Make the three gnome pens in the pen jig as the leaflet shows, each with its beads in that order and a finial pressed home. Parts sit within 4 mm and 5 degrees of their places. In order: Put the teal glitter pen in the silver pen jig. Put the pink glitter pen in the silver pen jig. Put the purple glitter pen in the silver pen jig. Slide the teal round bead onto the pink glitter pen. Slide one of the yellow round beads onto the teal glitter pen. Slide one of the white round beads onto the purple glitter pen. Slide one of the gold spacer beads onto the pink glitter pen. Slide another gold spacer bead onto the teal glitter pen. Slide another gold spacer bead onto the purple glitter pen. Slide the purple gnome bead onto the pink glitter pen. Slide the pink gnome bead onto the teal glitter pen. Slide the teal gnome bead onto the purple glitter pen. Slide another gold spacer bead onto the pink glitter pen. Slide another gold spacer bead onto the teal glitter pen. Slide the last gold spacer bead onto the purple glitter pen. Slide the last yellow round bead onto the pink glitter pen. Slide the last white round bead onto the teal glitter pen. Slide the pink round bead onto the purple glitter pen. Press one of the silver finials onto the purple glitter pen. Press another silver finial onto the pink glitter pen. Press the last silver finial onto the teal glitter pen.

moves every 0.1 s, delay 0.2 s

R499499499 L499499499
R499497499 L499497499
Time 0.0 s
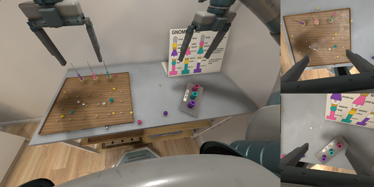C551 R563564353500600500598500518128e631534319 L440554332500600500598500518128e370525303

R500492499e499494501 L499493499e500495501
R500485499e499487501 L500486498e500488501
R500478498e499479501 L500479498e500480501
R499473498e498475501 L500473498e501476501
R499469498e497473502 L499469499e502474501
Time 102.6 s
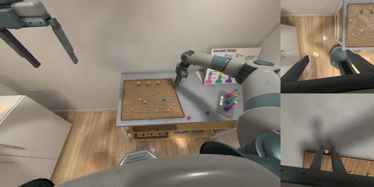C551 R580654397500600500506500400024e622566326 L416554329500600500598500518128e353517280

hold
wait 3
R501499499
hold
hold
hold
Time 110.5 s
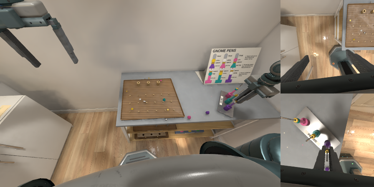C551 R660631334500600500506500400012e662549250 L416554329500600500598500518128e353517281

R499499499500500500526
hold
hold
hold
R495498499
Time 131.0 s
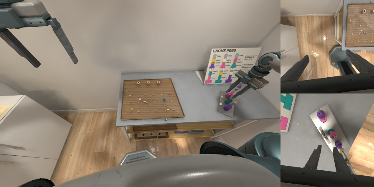C551 R649630348501600500531500405040e660549265 L416554329500600500598500518128e353518281

R435508501500489501500
R435509501500489501500
R435510502500489500500e490506534 Le501501502
R435510503500489500500
R435509504500489500500
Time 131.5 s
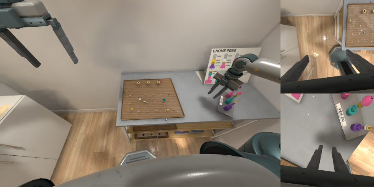C551 R620635349500600500547500411033e658553276 L416554329500600500598500518128e353518281

R434510502500489501500
R436510501500489501500
R435510500500489501500
R436509502500489501500
R436509504500489501500
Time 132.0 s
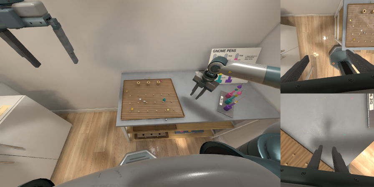C551 R588640351501600500562500422033e650557294 L416554329500600500598500518128e353518281

R436509505500489500500e465512549
R437509504500489500500e462510548
R438508502500489500500e459510546
R441508501500490501500e459511541
R452507501501492501500
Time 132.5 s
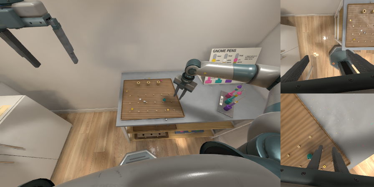C551 R563644353501600499574499433033e634562316 L416554329500600500598500518128e353518281

R466506500501494501500
R482503499
hold
R499499499500500500500
hold
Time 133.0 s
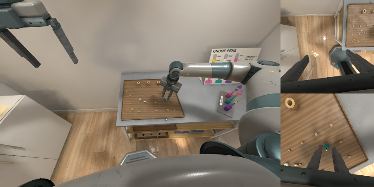C551 R546647353500600500580500440033e625565325 L416554329500600500598500518128e353518281

hold
hold
hold
R501499499
hold
R501500499
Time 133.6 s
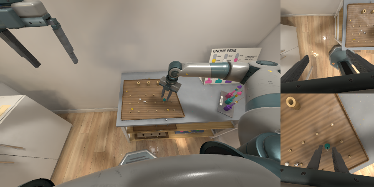C551 R546647353500600500580500440033e624565325 L416554329500600500598500518128e353518281

hold
hold
hold
R500503500
R500508500
R501515500
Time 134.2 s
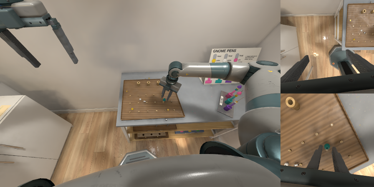C551 R546648354500600500580500440033e624565325 L416554329500600500598500518128e353518281

R501520499
R500518499
R499513499
hold
hold
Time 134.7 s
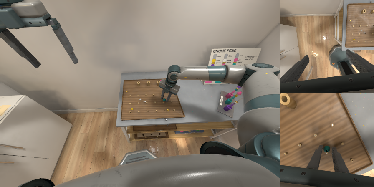C551 R546655354500600500580500440033e623569325 L416554329500600500598500518128e353518281

hold
R500499499500500500485
hold
hold
hold
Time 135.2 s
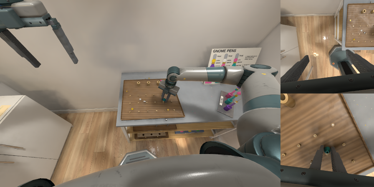C551 R546656354500600500580500440022e623569325 L416554329500600500598500518128e353518281

hold
R500494499500500500495
R500488499
R500483499
R499483499
R499489499
R500495499
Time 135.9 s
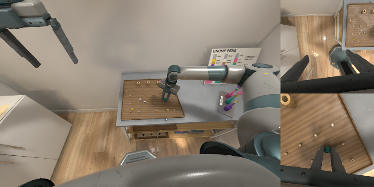C551 R546652354500600500580500440022e624567325 L416554329500600500598500518128e353518281

hold
hold
R508496498500501500500
R517493496500503500500
R533487494500506500500
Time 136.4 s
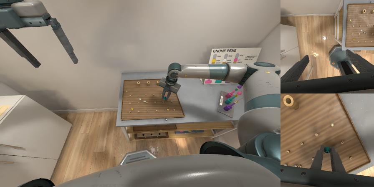C551 R546650354500600500580499440022e624566324 L416554329500600500598500518128e353518281

R546482492500508500500
R555478491500510500500
R558477490500510500500e539482457
R559477489500510500500e536482455
R559477488500511500500e534481453
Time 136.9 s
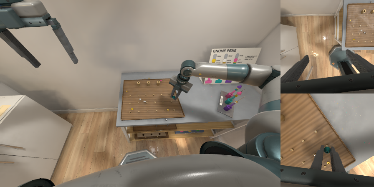C551 R569641350500600500571500430022e639561310 L416554329500600500598500518128e353518281

R559478488500511499500 Le501499500
R558479487500511499500
R557479489500510499500
R557480489499510500500
R559479490499511500500
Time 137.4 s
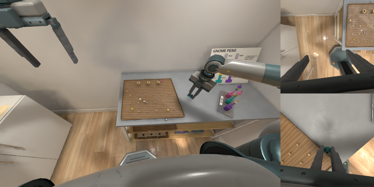C551 R595632345500600500558500419022e654553287 L416554329500600500598500518128e353517281

R560478489500511500500
R559476489500511499500
R559476488500510499500
R558476488500510499500
R558477487500511499500
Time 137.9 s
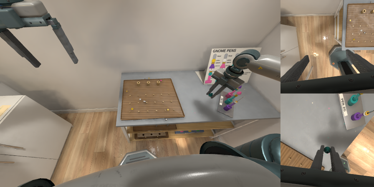C551 R620623341499600500545500411022e660550266 L416554329500600500598500518128e353517281

R558478487500511499500
R559478487500511499500
R559478488500510499500
R555480490500509499500e502501486
R541490492500507499500
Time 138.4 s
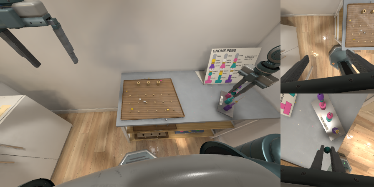C551 R649612336499600500528500404022e662548252 L416554329500600500598500518128e353517281

R525501495500504499500
R512505497500502499500
hold
hold
hold
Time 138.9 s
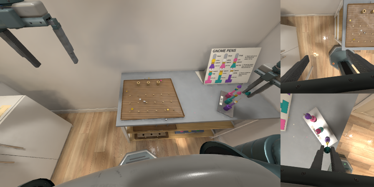C551 R659612334500600500523500403022e662548249 L416554329500600500598500518128e353517281

hold
hold
R498498499
hold
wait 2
R498500498
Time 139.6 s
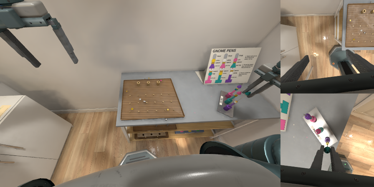C551 R659612334500600500523500403022e662548249 L416554329500600500598500518128e353517281

R498501497
R499503497
R499504498
R499506499
R499509499
R500517499
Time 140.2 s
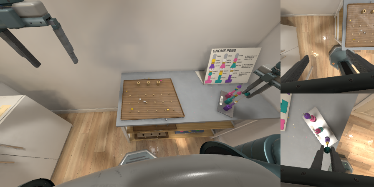C551 R658614334500600500523500403022e662548249 L416554329500600500598500518128e353517281

R500524499
R500528499
R500528498
R500521499
R499512499
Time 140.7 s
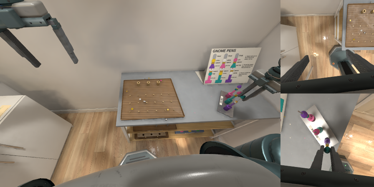C551 R658623334500600500523500403022e662548249 L416554329500600500598500518128e353517281

R499504499
hold
hold
hold
R499499499500500500518
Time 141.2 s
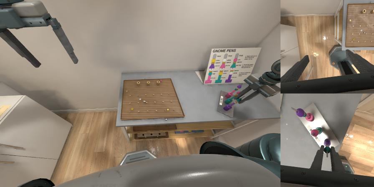C551 R659628334500600500523500403022e662548250 L416554329500600500598500518128e353517281

hold
hold
hold
R498498498
R492497497
R483497496
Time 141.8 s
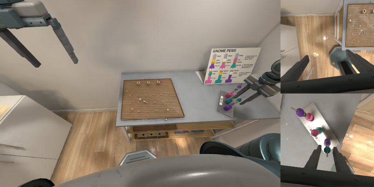C551 R658628334500600500523500403040e662548250 L416554329500600500598500518128e353517281

R466500496e501503502
R452505496e500504507
R441510497500499500500
R438514498500498500484
R436515499
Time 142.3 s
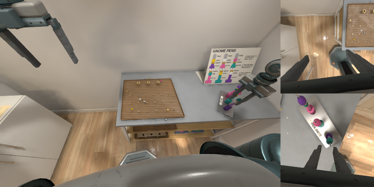C551 R646629333500600500523500403040e662549251 L416554329500600500598500518128e353517281

R436514499500498501500
R436513499
R436514498500498501500
R436514498
R436514498
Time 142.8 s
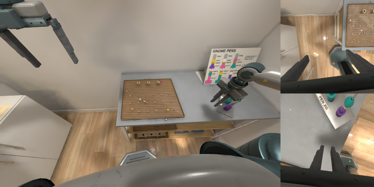C551 R614637333501600500526500403024e661551264 L416554329500600500598500518128e353517281

R438514499500499501500
R439514500500498501500e481512553
R439514501
R438514501500498500500
R438515501500498500500
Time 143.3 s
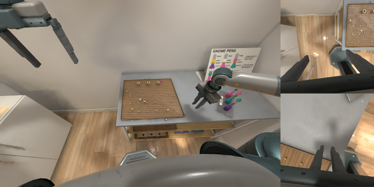C551 R586644333500600500528500404024e654556286 L416554329500600500598500518128e353517281

R437515501
R438514501500498501500e460518555
R442514500e459517550
R454511499
R468507498
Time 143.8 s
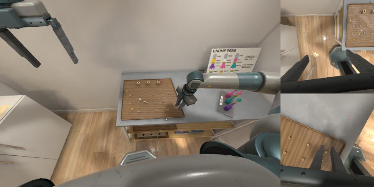C551 R561651334500600499531499405024e638564312 L416554329500600500598500518128e353517281

R483503497
hold
hold
hold
hold
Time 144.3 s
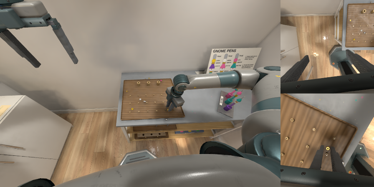C551 R550653333500600499531499405024e631567318 L416554329500600500598500518128e353517281

hold
hold
hold
R501500499
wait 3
R499503498
R499506497
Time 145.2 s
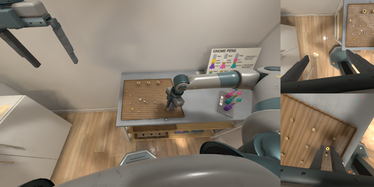C551 R550654333500600500531500405024e632567318 L416554329500600500598500518128e353517281

R499509497
R500508498
R501505498
hold
hold
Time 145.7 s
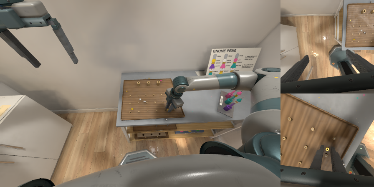C551 R550657333500600499531500405024e631569318 L416554329500600500598500518128e353517281

R500499499501499500486
hold
R499499499500500500500
hold
hold
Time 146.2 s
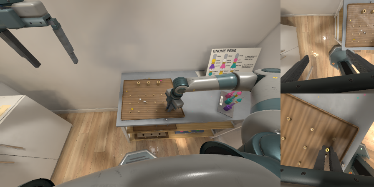C551 R550657333500600500532500405013e631569318 L416554329500600500598500518128e353517281

R500494499
R500488499
R500484499
R500484498
R500488499
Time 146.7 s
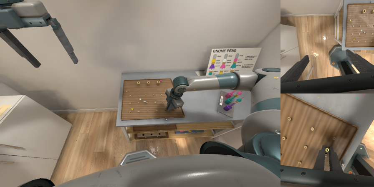C551 R550654333500600500531500405013e632567318 L416554329500600500598500518128e353517281

hold
R500498499
hold
hold
R507497501
R517494503
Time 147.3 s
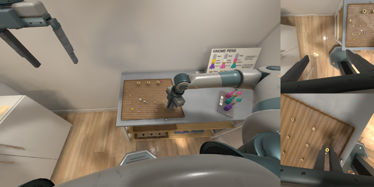C551 R550651333500600500531500405013e632566318 L416554329500600500598500518128e353517281

R533488507
R547483510
R557480512e535477458
R561478514
R561479514
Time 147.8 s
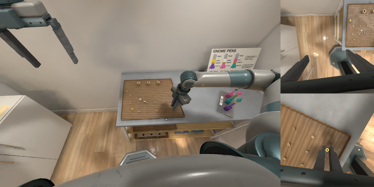C551 R563647336500600500531500405013e643560305 L416554329500600500598500518128e353517280

R561479513
R561480512
R562481512
R562481513
R561479514
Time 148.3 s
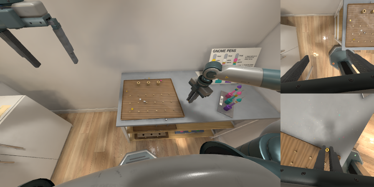C551 R594637343499600499531500405013e654554285 L416554329500600500598500518128e353517281

R561479514
R561479513
R562480513
R564479514
R563480514
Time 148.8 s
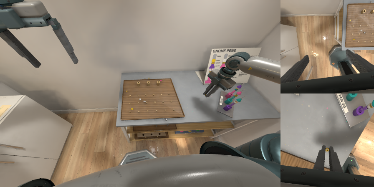C551 R619629349499600499531500405013e659551273 L416554329500600500598500518128e353517281

R563480514
R561480513
R560479513
R560478513
R559478513
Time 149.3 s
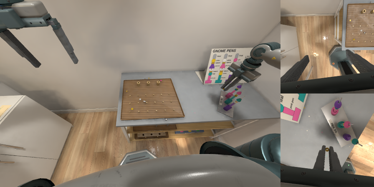C551 R648620355499600499531500405013e659550271 L416554329500600500598500518128e353517281

R558478513
R554481512
R540491510
R525501506e495497514 Le501501502
R511504503
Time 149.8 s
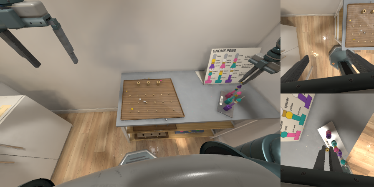C551 R675611361498600500531500405013e657550279 L416554329500600500598500518128e353517281

hold
hold
hold
hold
hold
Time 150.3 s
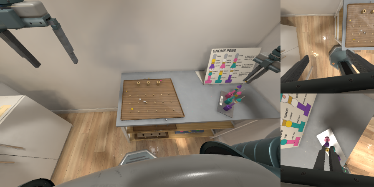C551 R679613362500600500531500405013e656549280 L416554329500600500598500518128e353517281

hold
hold
R498498498
hold
hold
R499499499
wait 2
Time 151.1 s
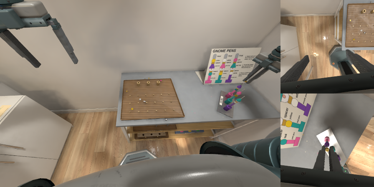C551 R678613362500600500531500405013e656549280 L416554329500600500598500518128e353517281

R499500499
R499501499
R499502500
R499503500
R499506499
R499509499
R499513499
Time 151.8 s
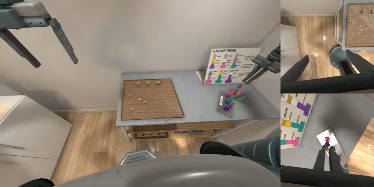C551 R678614363500600499531500405013e656549280 L416554329500600500598500518128e353517281

R499516499
R499514499
R499509499
R499504499
hold
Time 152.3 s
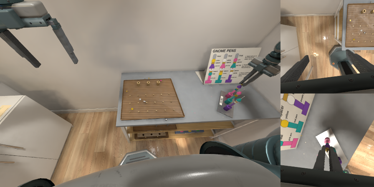C551 R678621363500600499531500405013e656550281 L416554329500600500598500518128e353517281

hold
R499498498500500500525
hold
hold
hold
